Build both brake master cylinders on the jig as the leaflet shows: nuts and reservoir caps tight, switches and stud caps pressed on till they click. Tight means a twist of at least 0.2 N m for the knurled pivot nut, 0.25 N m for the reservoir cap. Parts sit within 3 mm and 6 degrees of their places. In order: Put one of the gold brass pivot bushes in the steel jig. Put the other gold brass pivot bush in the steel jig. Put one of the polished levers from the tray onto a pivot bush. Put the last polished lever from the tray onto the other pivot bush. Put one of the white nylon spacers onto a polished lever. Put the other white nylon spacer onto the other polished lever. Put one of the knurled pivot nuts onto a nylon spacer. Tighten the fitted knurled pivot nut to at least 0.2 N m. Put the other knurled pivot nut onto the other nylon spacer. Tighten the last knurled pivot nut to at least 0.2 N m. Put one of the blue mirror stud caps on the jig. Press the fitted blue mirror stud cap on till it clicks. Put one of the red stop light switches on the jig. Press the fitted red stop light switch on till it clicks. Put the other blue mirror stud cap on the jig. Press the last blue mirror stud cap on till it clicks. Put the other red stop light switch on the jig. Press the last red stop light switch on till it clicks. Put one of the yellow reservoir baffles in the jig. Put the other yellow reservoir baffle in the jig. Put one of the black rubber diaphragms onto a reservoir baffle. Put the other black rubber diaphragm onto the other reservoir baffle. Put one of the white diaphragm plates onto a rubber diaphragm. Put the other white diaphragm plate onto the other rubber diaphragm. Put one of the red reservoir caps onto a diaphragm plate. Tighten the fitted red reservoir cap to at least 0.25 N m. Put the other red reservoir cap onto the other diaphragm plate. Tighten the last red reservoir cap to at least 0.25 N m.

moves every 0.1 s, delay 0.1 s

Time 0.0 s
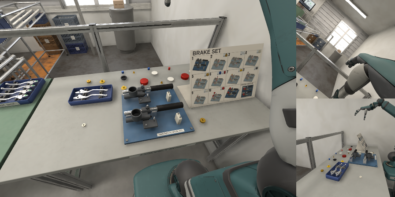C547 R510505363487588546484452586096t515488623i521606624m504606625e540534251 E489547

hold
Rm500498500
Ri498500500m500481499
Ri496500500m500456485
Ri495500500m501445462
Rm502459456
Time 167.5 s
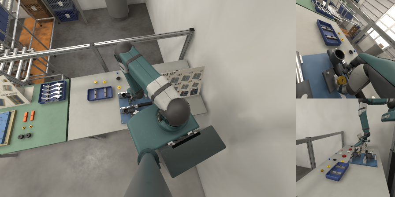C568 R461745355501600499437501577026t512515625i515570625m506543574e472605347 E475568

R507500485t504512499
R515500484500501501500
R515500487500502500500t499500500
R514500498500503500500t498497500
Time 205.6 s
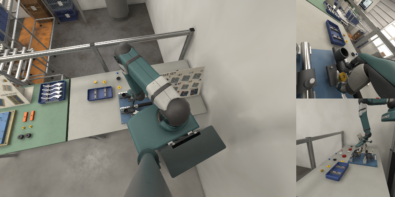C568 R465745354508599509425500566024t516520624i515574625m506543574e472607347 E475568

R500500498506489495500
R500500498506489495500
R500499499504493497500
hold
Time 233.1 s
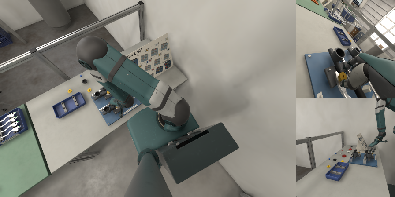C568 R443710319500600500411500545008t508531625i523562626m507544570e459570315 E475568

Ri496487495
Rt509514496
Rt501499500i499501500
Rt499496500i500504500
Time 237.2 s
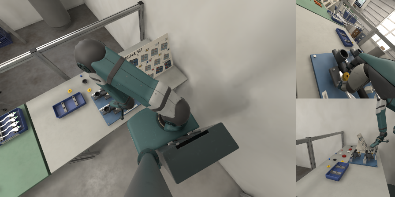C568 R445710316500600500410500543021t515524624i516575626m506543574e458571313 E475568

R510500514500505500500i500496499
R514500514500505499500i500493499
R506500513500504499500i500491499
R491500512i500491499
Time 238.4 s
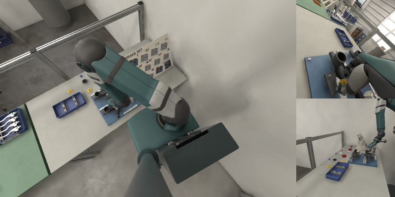C568 R437710317500600500409500541024t515518625i516570625m506543574e458570312 E475568

R519499492t502510499
R521500494t500502499
R516501501500502500500t498498500
R509501511500505500500t498496500
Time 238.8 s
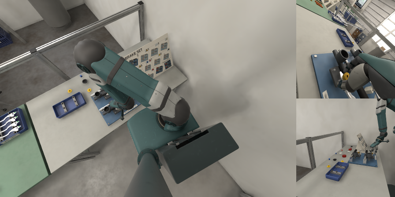C568 R445710316500600500410500543019t516525624i516575626m506543574e458571313 E475568

R511501516500506500500
R515501515500506499500i499494500
R506500512500504499500i499492499
R489500511i500491499
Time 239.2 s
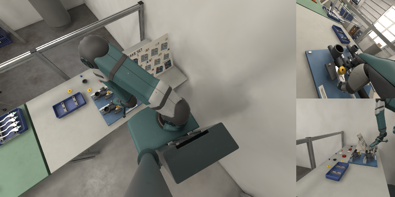C568 R447710320500600500412500548020t515523624i515572626m506543574e460571317 E475568

R479500510500500500500i500496499
R480500506500499500500i500501500
R486500498500497500500
R491499489500496500500
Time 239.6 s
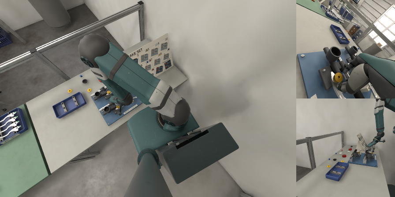C568 R440711322500600500411500546023t511519624i515570625m506543574e460570316 E475568

R490499486500495500500t503505500
R488500486500495500500t506507500
R495500488500497501500t507510500
R508500490t505513499
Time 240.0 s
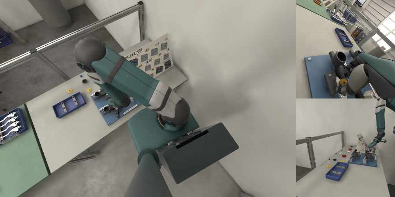C568 R438710317500600500409500541020t516522625i515570625m506543574e458570312 E475568

R517500492t503510499
R520500494t500501500
R516500502500502500500t498497500
R510500511500505500500
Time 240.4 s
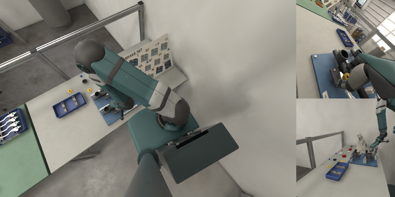C568 R444710315500600500409500542018t517526624i515573626m506543574e458571313 E475568

R510501515500506500500
R514500514500506500500i499494499
R506500512i500492499
R490500511
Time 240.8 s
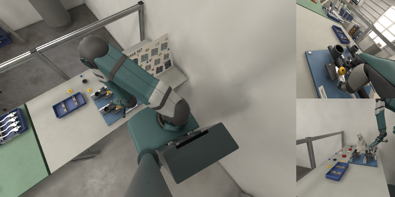C568 R446711321500600500413500549018t515524624i515570625m506543574e460571317 E475568

R481500510
R481500506500499499500i500500501
R486499498500497500500i500501500
R491499489500495500500i500501500
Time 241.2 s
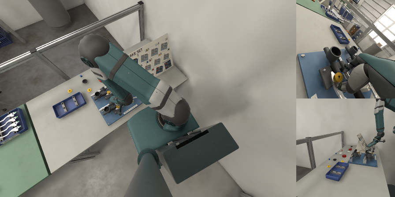C568 R440711322500600500412500547022t512520624i515570626m506543574e460570316 E475568

R490499486500495500500
R486500487500495500500t507506500
R494500488500497501500t508509500
R509500490t506513499
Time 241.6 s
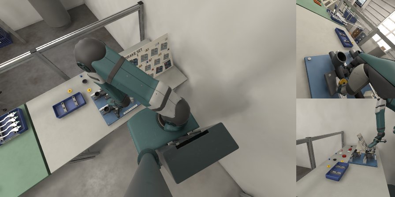C568 R437710317500600500409500541023t516518625i515570625m506543574e458570312 E475568

R520501491t502510499
R521501494500501500500t499501500
R515501502500503500500t498497500
R509500511500505500500t498496500
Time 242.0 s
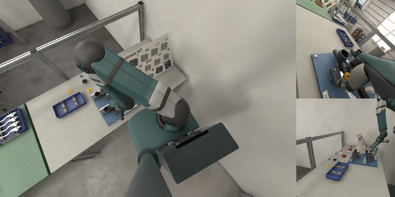C568 R445711316499600500410500543019t517525624i516574626m506543574e458571313 E475568

R511500515500505499500t498498500
R515500514500506499500i499494499
R506500512i499492499
R490500511i500491499
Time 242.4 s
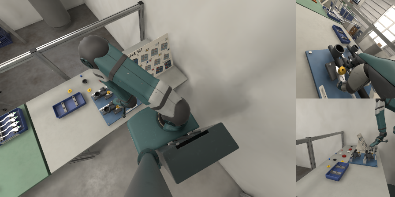C568 R446711321500600500413500548019t515523624i515571625m506543574e460571317 E475568

R485500509i500496500
R492500505500500500500i501500500
Ri500502500
hold
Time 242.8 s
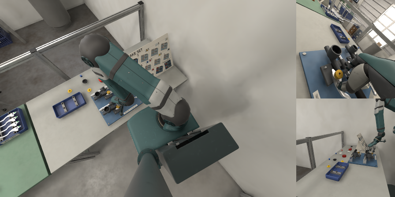C568 R444711322500600500413500549018t515523624i515570625m506543574e460571317 E475568

hold
R495500501
R488499502500499500500
R487499497500497500500
